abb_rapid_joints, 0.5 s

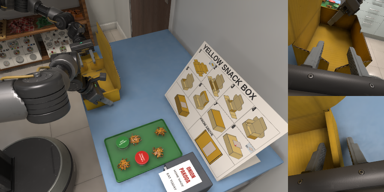R joints 91 17 -113 100 -61 -35 -13, 602 -118 832, 54 3 -84, 5 -100 0, 45. L joints 66 42 -92 84 -15 38 -125, 568 104 873, 4 -96 -27, -100 -4 0, 50. Torso joints 692. Base. Camera 541 -703 1528, 24 59 -77, 93 -37 0
T_ROB_R: MoveAbsJ [91.4,16.9,-113.1,100.5,-60.5,-34.6,-12.5], vmax, fine, tool0;
T_ROB_R: g_MoveTo 44.7;
T_ROB_L: MoveAbsJ [66.5,41.7,-92.0,84.3,-15.0,37.7,-124.7], vmax, fine, tool0;
T_ROB_L: g_MoveTo 49.8;
Set_torso [691.6];
Set_base [0.0,0.0,0.0];

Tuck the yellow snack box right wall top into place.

T_ROB_R: MoveAbsJ [91.9,16.4,-113.0,101.5,-61.9,-36.3,-10.2], vmax, fine, tool0;
T_ROB_L: MoveAbsJ [66.3,41.6,-92.2,84.2,-15.0,37.6,-124.8], vmax, fine, tool0;
T_ROB_L: g_MoveTo 50.0;
